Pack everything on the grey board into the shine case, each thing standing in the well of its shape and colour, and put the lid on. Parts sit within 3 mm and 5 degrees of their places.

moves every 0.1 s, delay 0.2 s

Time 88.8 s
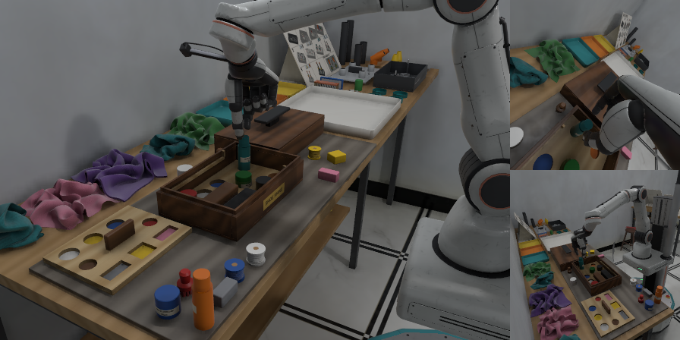C526 R494594513499600499528501596026t521534676i521599678m509562605r486557594l469555585e588513453

R462504487502499505500t500497500i500503500
R459506486502499506500
R459506486502499506500i500502500
R460506486501499506500
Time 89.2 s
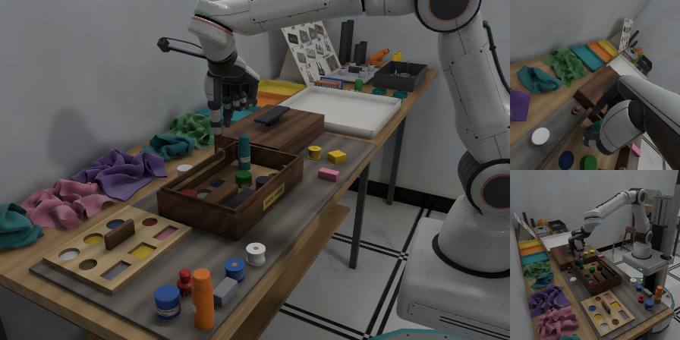C526 R477596507493600502527500596029t521531676i522602678m509562606r486557594l469555585e578518453

R465512488501499506500
R474521491501499505500
R484527494
R493529498500500503500
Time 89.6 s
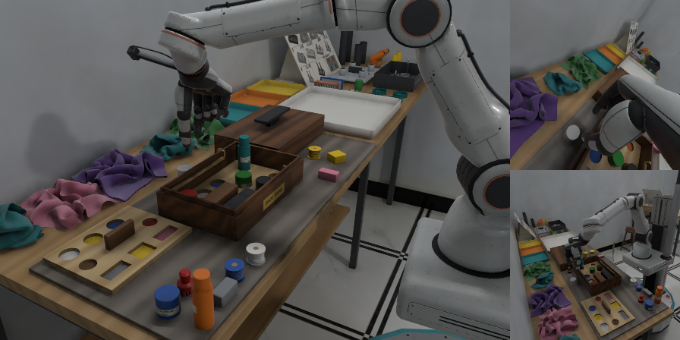C526 R462603502487599504526500597030t521531676i522602678m509562606r486557594l469555585e568524452

R500528500
R503524500
R502518500
R501514500
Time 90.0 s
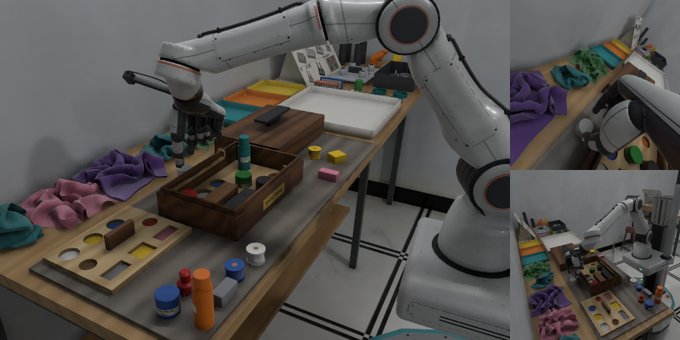C526 R461614502485599504526500596030t521531676i522602678m509562606r486557594l469555585e565526452

R502511500500500500500
R502508500
R501505500
hold
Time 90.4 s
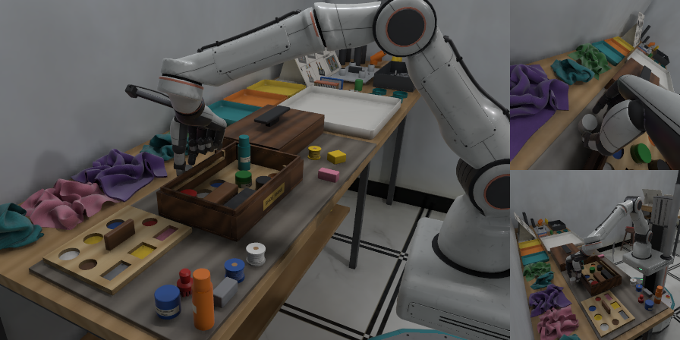C526 R462619502485599504526500597030t521531676i522602678m509562606r486557594l469555585e564526452

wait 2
Rt500503500i500497500
Rt500505500i500495500
Ri500495500
Rt500504500i500495500
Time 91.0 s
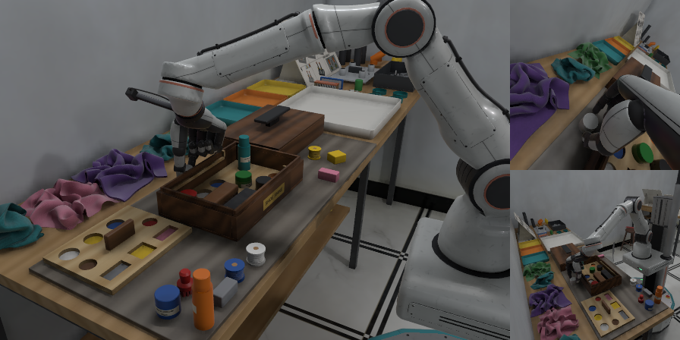C526 R461619502485599504526500597028t522533676i522601678m509562605r486557594l469555585e564527452

Rt500503500i500495500
Rt500503500i500494500
Rt500499500i500498499
Rt500503499i500495498m500500498r500500499l501500499
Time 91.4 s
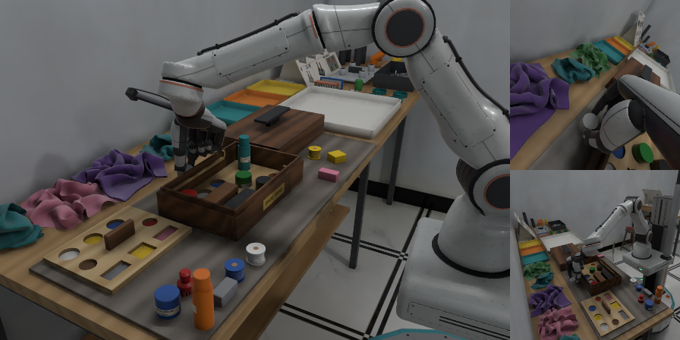C526 R462619502485599504526500597020t522537677i522595679m509562605r486557594l469555585e564527452

Rt501508498i501492498m500499495r500500496l501501496
Rt501511498i501492498
Rm500500495r500500496l501501496
R501498501i501491498m500500495r500500496l501501496
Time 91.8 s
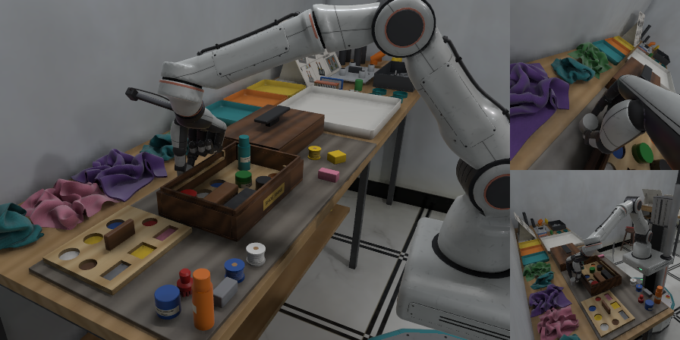C526 R461620502485599504526500597019t522537676i522593678m509561601r486557590l470556581e564527452

R501495501t500509498r500500496
R501491500m500500496r500501496l500501497
R501484500m500500496r500501496l500501497
R501477500
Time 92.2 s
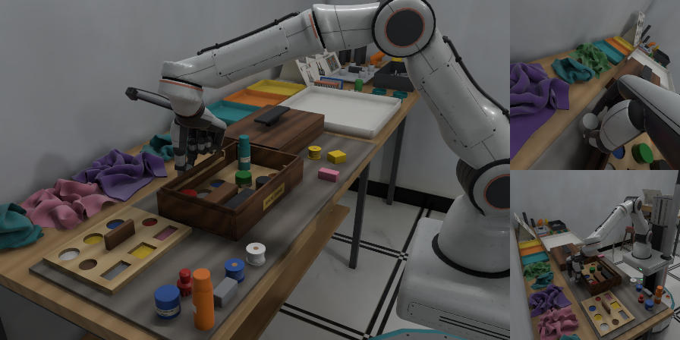C526 R461618502485599504526500597019t521538676i522594678m510562596r486557586l470557577e564526452

R501469500m500500496r499501496l500501497
R502465498
R505462493500498500500t501509498m500501497r499501497l500501498
R510465486500497500500m500502498r500502498l500501499
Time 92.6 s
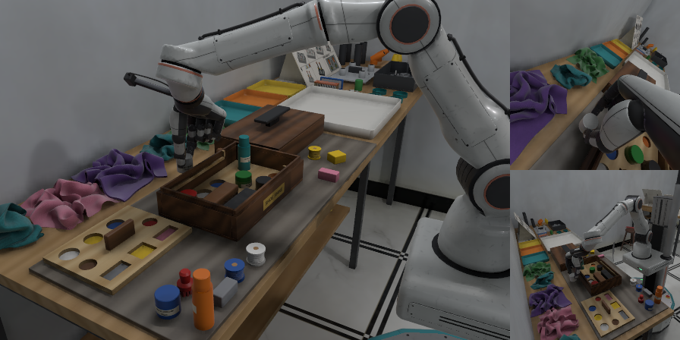C526 R462608502485599504526500596019t521538676i522594678m510562592r486558582l470558574e567524452

R517477475500495500500
R522492466500493500500
R525500463500492500500r499502499
R523503466499493500500
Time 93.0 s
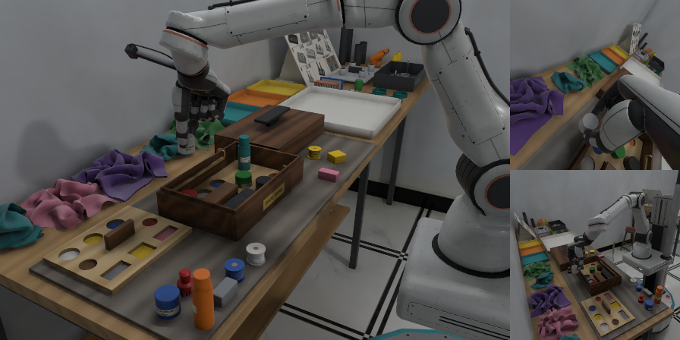C526 R468596491484599503519500598020t521538676i522594678m510564589r486560580l469560573e578518448

R517511476499495500500
R510519487499497499500
R505523495
R502522499
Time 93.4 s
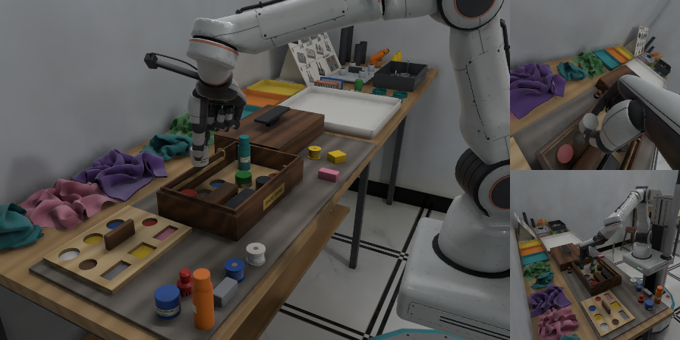C526 R475601480484599502510500599020t521538676i522594678m510564589r485561579l469560572e586514445

R502520500
R502519500
R501514500
R501509501
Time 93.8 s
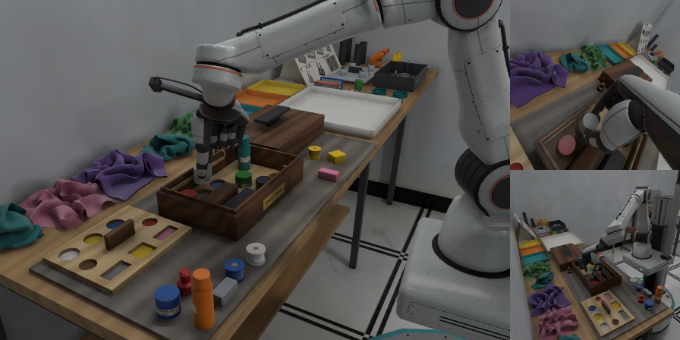C526 R475611480485599501510501599020t521538676i522594678m510564589r485561579l469560572e584515445

R502503501
hold
R501499500
hold
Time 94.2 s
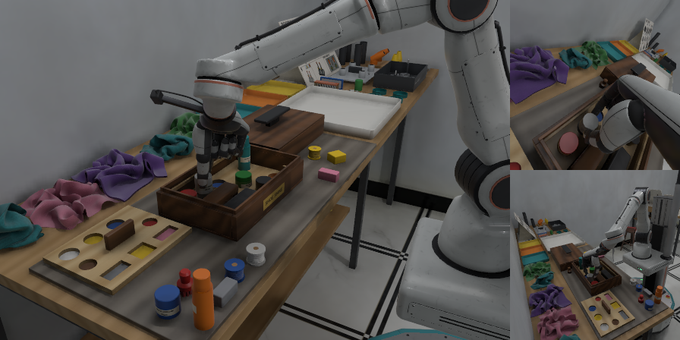C526 R476613480485599501510501599020t521538676i522594678m510564589r485561579l469560572e583515445

hold
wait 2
R501501500
R501503500
R501503500
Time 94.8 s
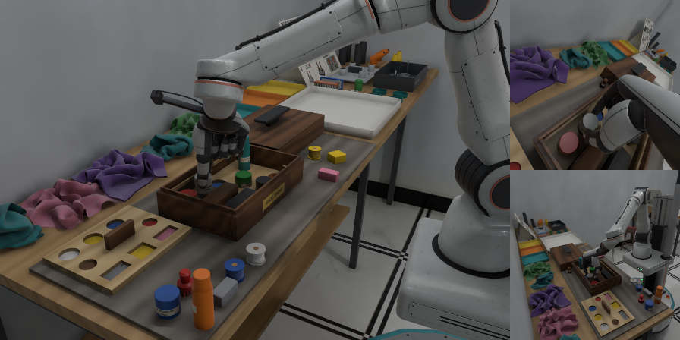C526 R475614480485599501510501599020t521538676i522594678m510564589r485561579l469560572e583515445

hold
R502500501
R502500501
R501500501
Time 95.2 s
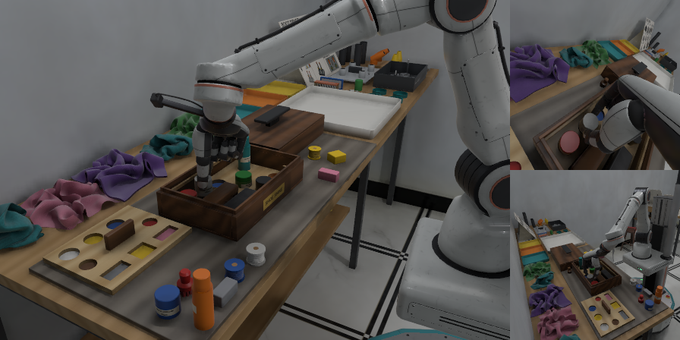C526 R475615480485599501510501599020t521538676i522594678m510564589r485561579l469560572e582515445

R501500500
R501501500
hold
hold
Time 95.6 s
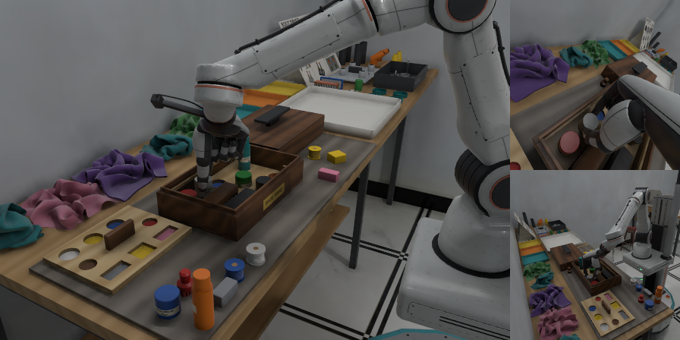C526 R475616480485599501510501599020t521538676i522594678m510564589r485561579l469560572e582516445

R501500500
R501501500
R501502501
R501502501
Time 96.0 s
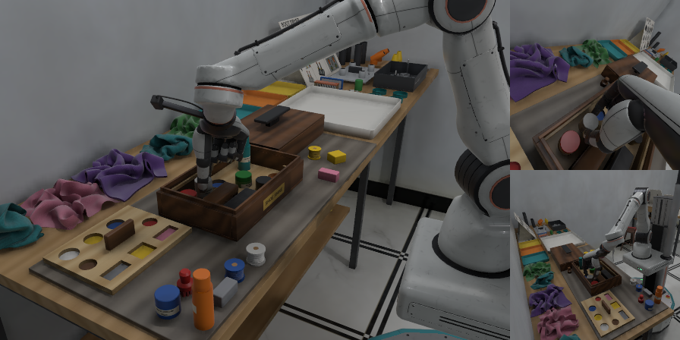C526 R475616480485599501510501599020t521538676i522594678m510564589r485561579l469560572e582516445

R502502501
hold
R501500500
hold
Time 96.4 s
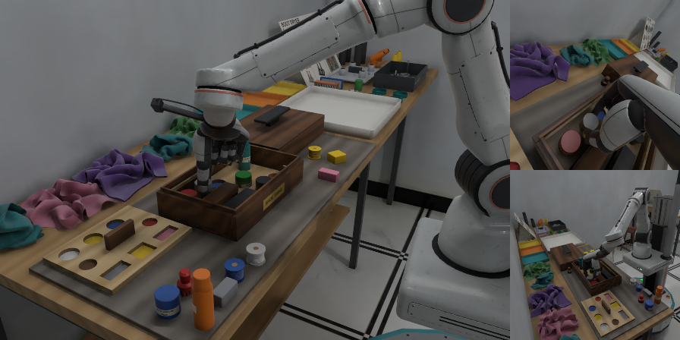C526 R475618480485599501510501599020t521538676i522594678m510564589r485561579l469560572e581516445

hold
R501499500
R501500500
hold
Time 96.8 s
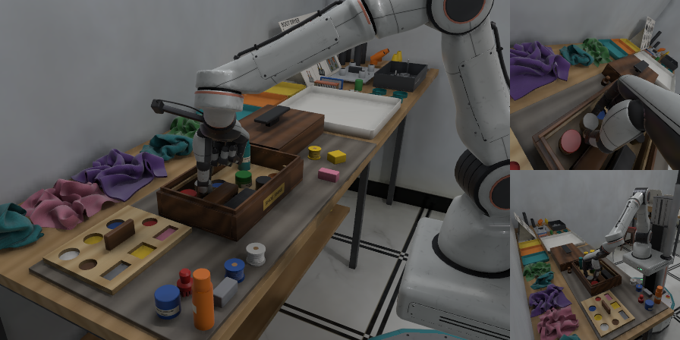C526 R475618480485599501510501599020t521538676i522594678m510564589r485561579l469560572e581516445

hold
Rt501507499i501493499
Rt500502500i500498500
Rt500499500i500501500
Rt500499500
Rt500498500i500501500
Ri500501500
hold
Rt500501500
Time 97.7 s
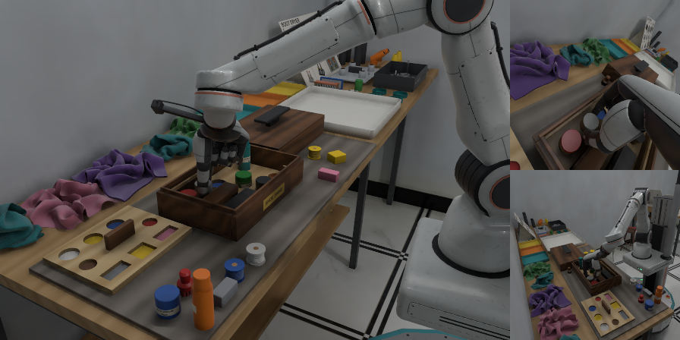C526 R475618480485599501510501599023t521536676i522596678m510564589r485561579l469560572e581516445

Rt500501500i500501500m500499504r500499502l500499502
Rt500499500m500498509r501495505l501497507
Rt500499500m499498510r500497508
hold
R502495501r500501505l501499503
R502491501m500500503r500501505l501499504
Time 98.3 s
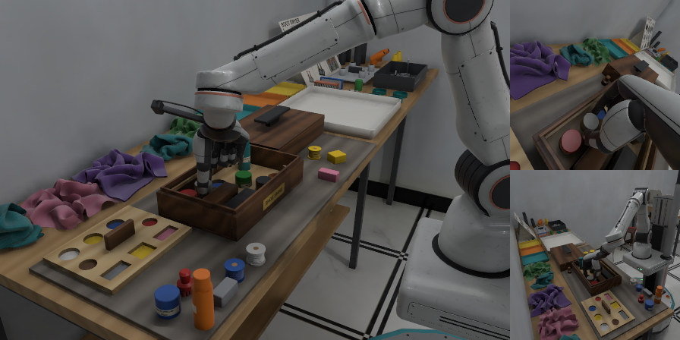C526 R475618480485599501510501599023t521535676i522598678m509561599r486557587l469557579e581516445

R502484500m500500503r500500503
R502478500m500500503r500500503l500500503
R503473500m500500503r500499502
R504471498500499500500m500501503r500499502l500500501
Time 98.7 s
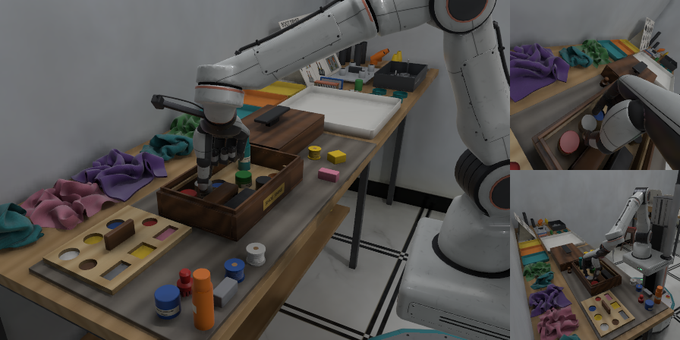C526 R476613480484599501510501599023t521535676i522598678m509561602r486558591l470556583e584515445

R504471488500498499500
R503474477500497498500r500500501
R501479466500496498500
R501485458500494497500
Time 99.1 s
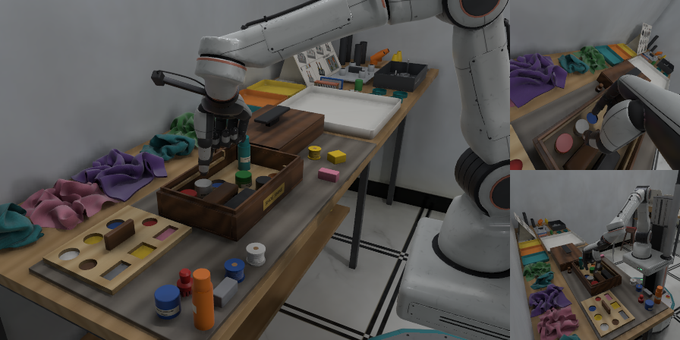C526 R477602476485599501508501600023t521535676i522598678m509561605r486557593l470556584e588513444

R500488455500494496500
R500488455500494496500
R501489454499494497500
R502490454499494497500
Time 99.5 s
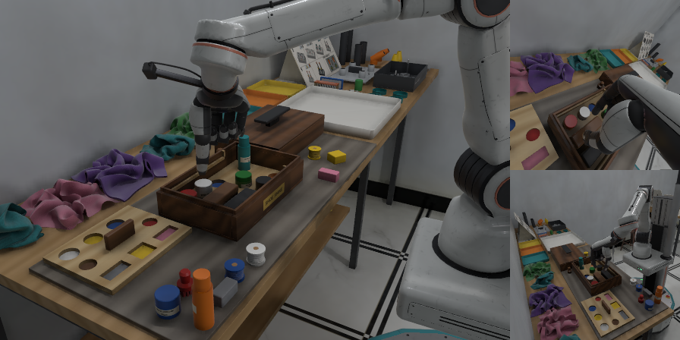C526 R477594456490600501499499600023t521535676i522598678m509561605r486557594l470556584e588513439

R502491454499494497500
R503493454499494497500
R504496453499495498500
R505498452500495498500
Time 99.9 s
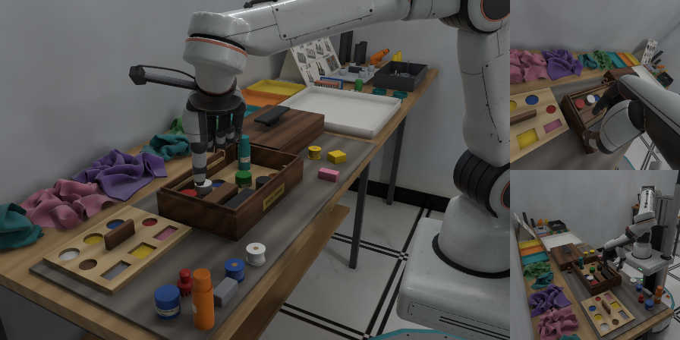C526 R478590438494600500492500600023t521535676i522598678m509561605r486557594l470556584e586514434

R505500453500496498500
R506502454499496498500
R507503455499496498500
R507504455499496499500
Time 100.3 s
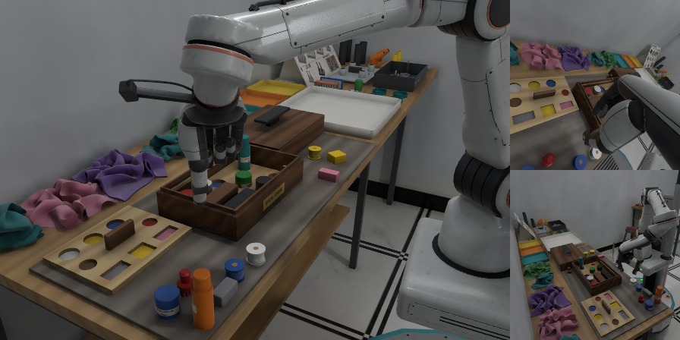C526 R480590418497600501486499599023t521535676i522598678m509561605r486557594l470556584e583517428

R506504454499496499500
R506504455499496498500
R506505460499497498500
R505507466499497499500
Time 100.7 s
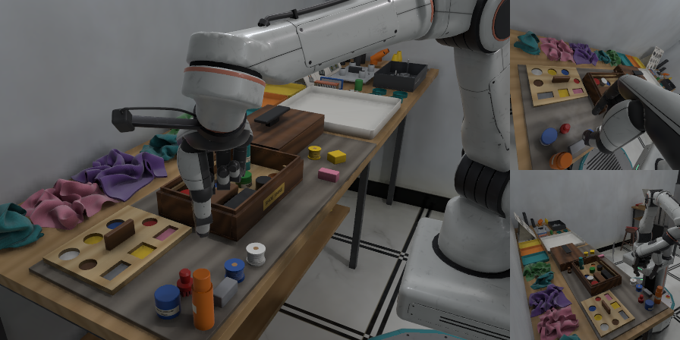C526 R482592395499600501479499598023t521535676i522598678m509561605r486557594l470556584e580520420

R503512477
R502516487499499500500
R501516496
R501513500
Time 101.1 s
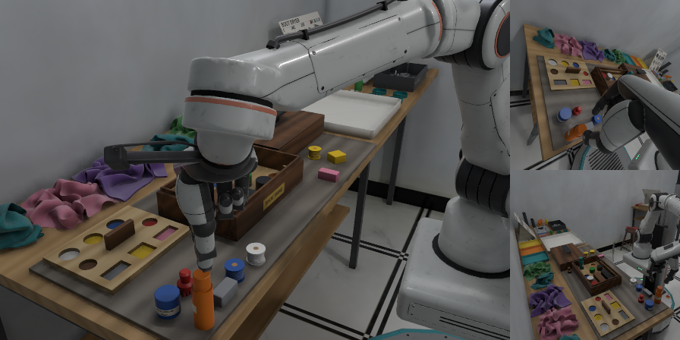C526 R484596384500600501476499597023t521535676i522598678m509561605r486557594l470556584e578524414

R501511501
R501510500
R501509501
R501508501
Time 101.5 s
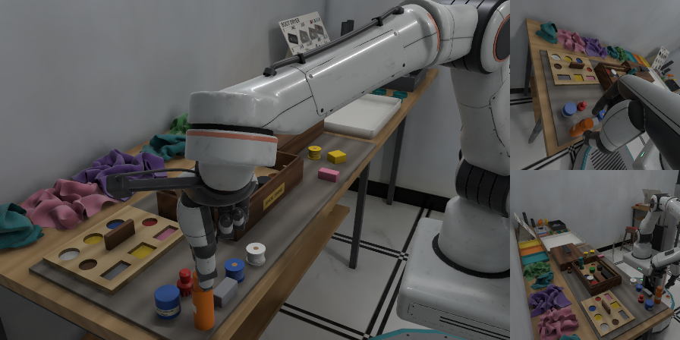C526 R484602383500600500476500597023t521535676i522598678m509561605r486557594l470556584e577524414

hold
hold
hold
R500500500t500502500i500498500
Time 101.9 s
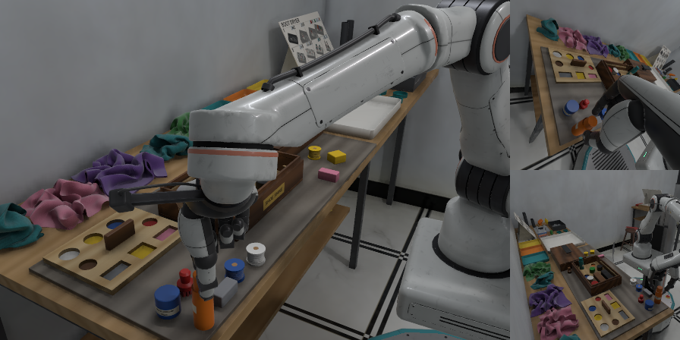C526 R484605383500600500476500597023t521535676i522598678m509561605r486557594l470556584e577524414

Rt500505499i500494499m500500498r500500498l500500498
Rt500504500i500495500m500500501r500501500l500499500
Rt500504500i500495500r500500501l500500501
Ri500496500r500500501
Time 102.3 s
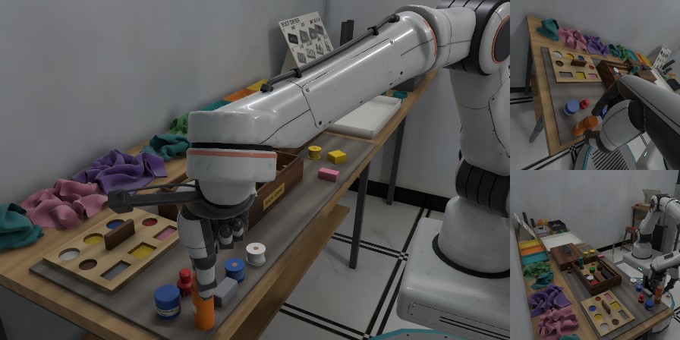C526 R484605383500600500476500597017t521539676i522594678m509561604r486557593l470556583e577525413

Rt500503500i500495500
Rt500503500i500495500
Rt500504500i500495500
Ri500495500
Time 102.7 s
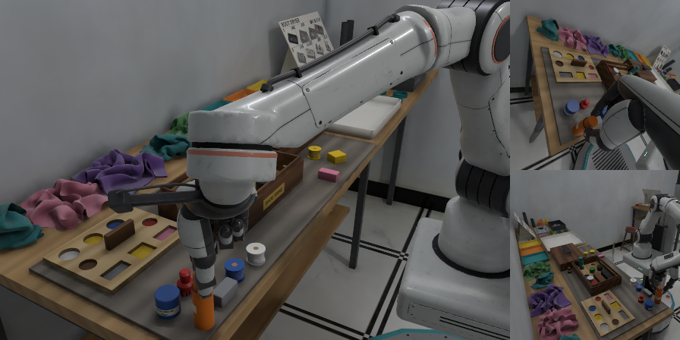C526 R484605383500600500476500597012t521542676i522589678m509561605r486557594l470556585e577525413

Rt500501500i500497499
Rt500505499i501494498m500500498r500500498l501500498
Rt501509497i502490496m500499495r500500496l501500496
Rt501511497r500500496
Rt501512497i501490497m500500495r500500496l501501496
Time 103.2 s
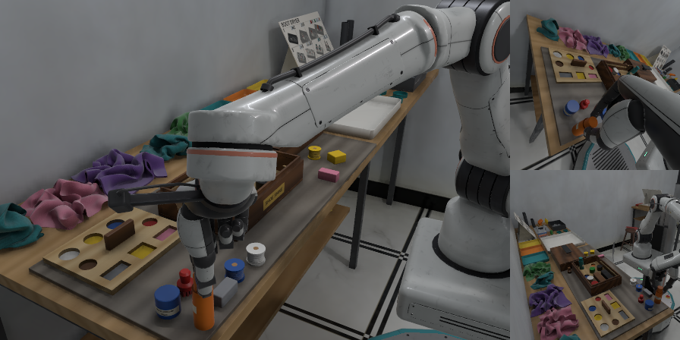C526 R484605383500600500476500597009t521543677i522585678m509561604r486557592l470556583e577525413

R501498501m500500495r500500496l501501496
R501495501r500501496
R500490501m500500496r500501496l500501497
R501483501i502489497m500500496r500501496l500501497
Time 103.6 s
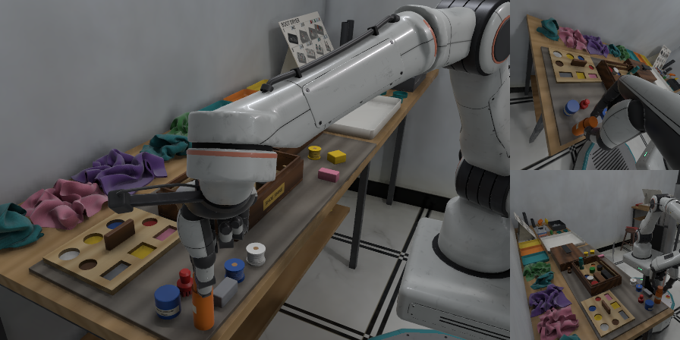C526 R484605383500600500476500597009t522544676i522586678m509561598r486557587l471557578e577524413

R501477500
R501469500m500500496r500501496l500501497
R501463502
R504461512m500501497r499502498l500501498
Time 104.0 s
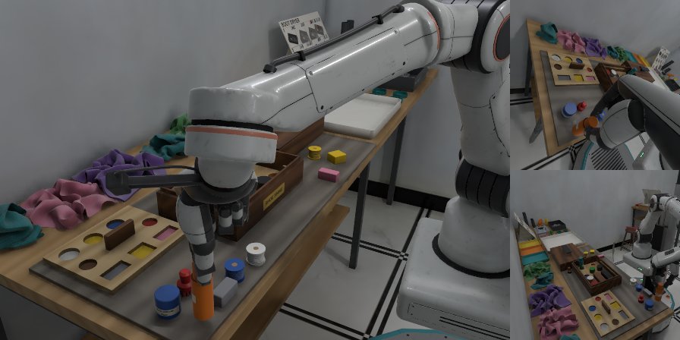C526 R484597383500600500476500597009t522544676i523586678m509561594r486558583l470558575e578524414

R507465523
R510478535m500502498r499502499l500501499
R513492543
R514498547
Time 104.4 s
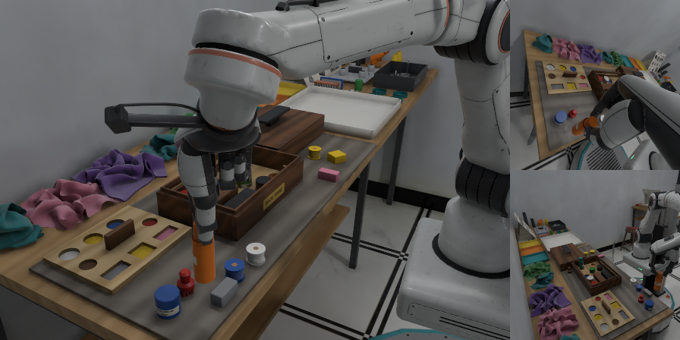C526 R486582390500600500476500597009t522544676i523586678m510562590r486560580l469559573e583519420

R514498547
R513499547
R513499547
R513499547
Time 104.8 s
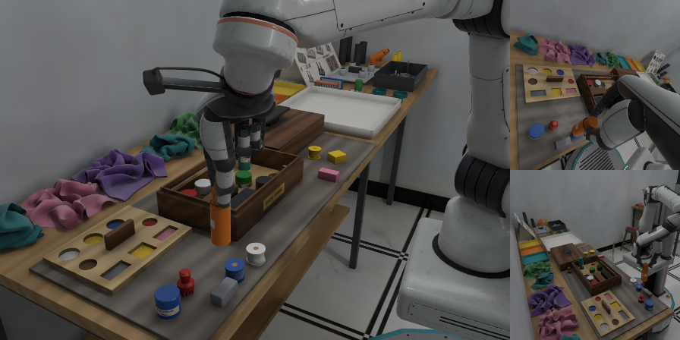C526 R492581412500600499476501597010t522544676i523586678m510564589r486560580l469560572e594512431

R512499546500500500500
R513500546
R514499547
R514498546
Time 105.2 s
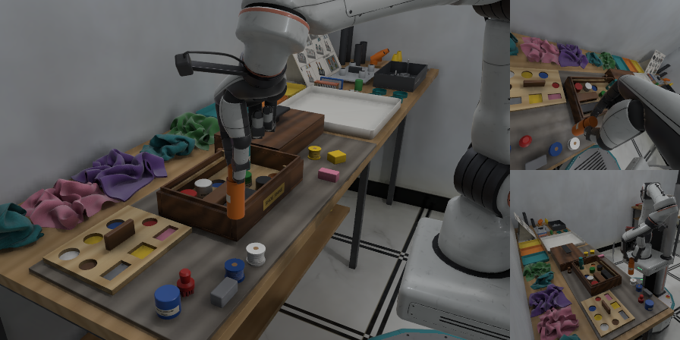C526 R496581430500600498476502597010t522544676i523586678m510564589r486560580l469560572e605509440

R513498547
R512498546
R512499546
R513499547
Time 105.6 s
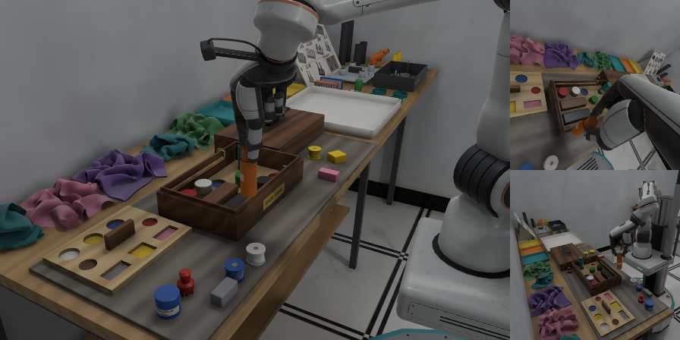C526 R502581452500600498476502597010t522544676i523586678m510564589r486560580l469560572e615508444

R514500547
R513499546
R513499546
R513498546501501500500
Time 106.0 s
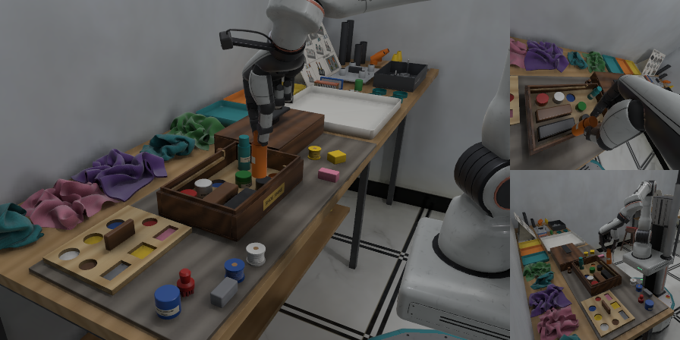C526 R507582470500600498476502597010t522544676i523586678m510564589r486560580l469560572e623508445

R513499546
R512500546501500500500
R512503543
R510512534
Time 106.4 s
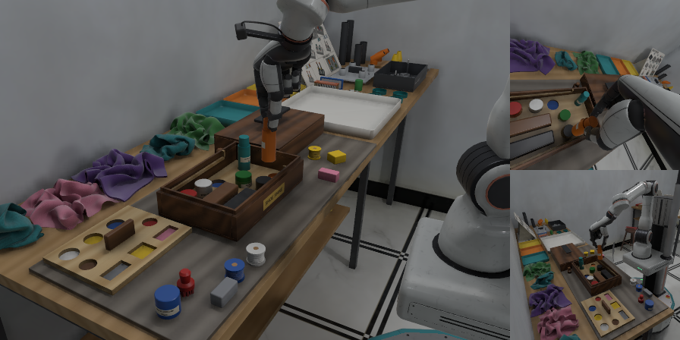C526 R513581490501600497476503597010t522544676i523586678m510564589r486560580l469560572e626508443

R507520523
R503524513
R501524505
R500522501
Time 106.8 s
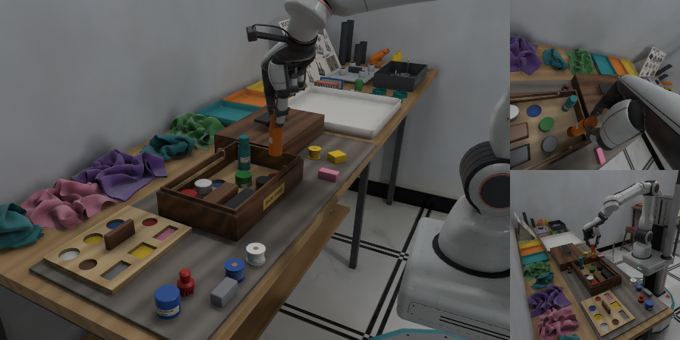C526 R516588503501600497476503597010t522544676i523586678m510564589r486560580l469560572e625508442

R500519499
R500515499
R500510500
hold
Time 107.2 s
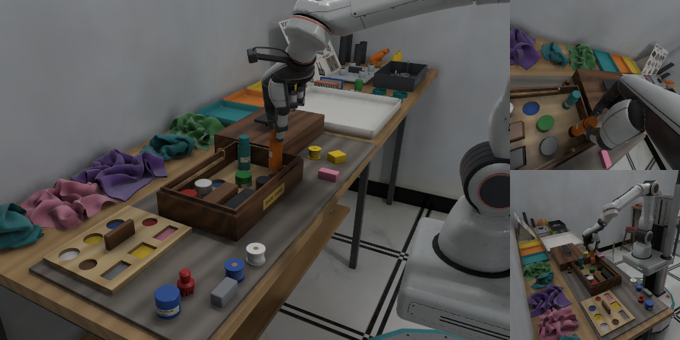C526 R516598503501600498476502597010t522544676i523586678m510564589r486560580l469560572e623508443

hold
R501499500
hold
hold
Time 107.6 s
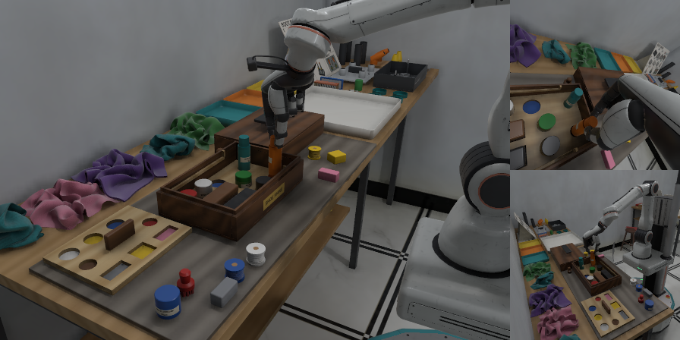C526 R516599503501600498476502597010t522544676i523586678m510564589r486560580l469560572e623508443

hold
hold
R500500500
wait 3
R500500500
R500502500
R501503501
